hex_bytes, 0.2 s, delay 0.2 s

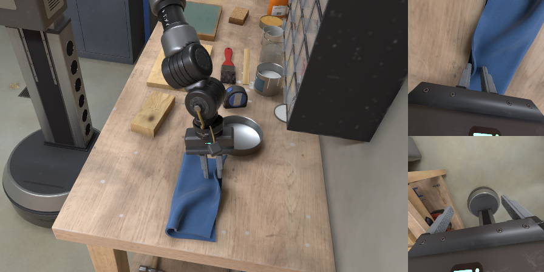R -670 500 649, 0 100 0, -99 0 14, 110. L 71 673 555, 16 97 -18, -98 17 7, 22. Camera 1582, 5 70 71, 100 -7 0

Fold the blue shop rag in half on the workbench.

8008008008008008000008027CB6BC8008008006FA
